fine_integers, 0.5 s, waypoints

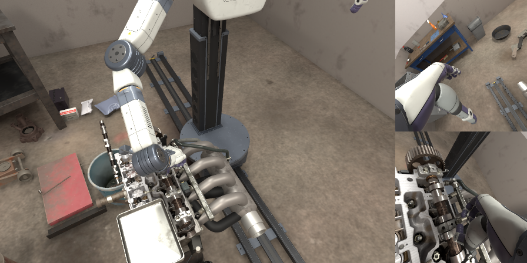R 435 -436 743, 1 1 -100, -64 76 0, 7, tips 17 31 107, 18 63 108, 6 43 74, -10 40 66, -21 39 59. L 625 -13 1258, 0 0 -100, -100 0 0, 96, tips 15 12 123, 21 -106 124, 4 -106 125, -13 -107 122, -28 -104 102. Base. Camera 920 -563 1474, -61 29 -74, 44 90 -1
43501,-43615,74329,-10736,29373,153,712,1717,3087,10676,1794,6289,10772,596,4308,7407,-966,4030,6580,-2135,3922,5941,62522,-1284,125824,-22217,22206,16,9600,1502,1198,12309,2111,-10564,12424,399,-10618,12530,-1256,-10691,12154,-2816,-10435,10223,0,0,0

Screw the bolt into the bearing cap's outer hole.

43441,-43762,74275,-13025,28562,-28,702,1718,3093,10675,1800,6235,10758,579,4345,7373,-967,4029,6584,-2106,3881,5887,62494,-1288,125832,-22220,22213,5,9600,1502,1196,12309,2111,-10564,12424,399,-10618,12530,-1256,-10691,12154,-2816,-10435,10223,-16,2,-1
